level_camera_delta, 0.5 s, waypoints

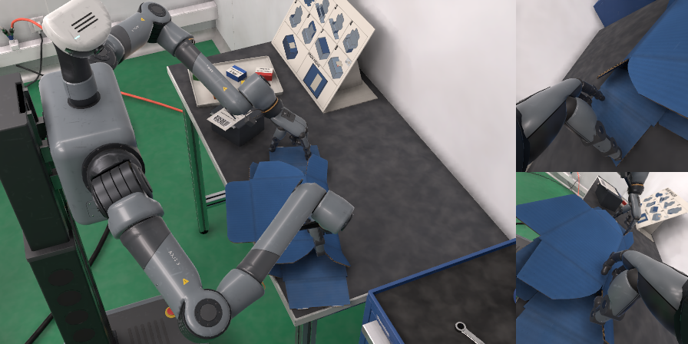R 118 1222 991, 2 100 -8, -9 8 99, 28, tips 18 17 107, 27 79 110, 6 44 75, -13 40 67. L 75 1254 1349, 3 100 -1, -97 3 25, 66, tips 17 13 122, 28 -94 126, 6 -44 75, -13 -40 67. Base. Camera 1271, -1 70 71, 100 2 0

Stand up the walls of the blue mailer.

R502509498498500500501t500500500i500501503m500500500r500500501 L501506501500500501503t500501498i500496499m500500500r500500500 B500500500
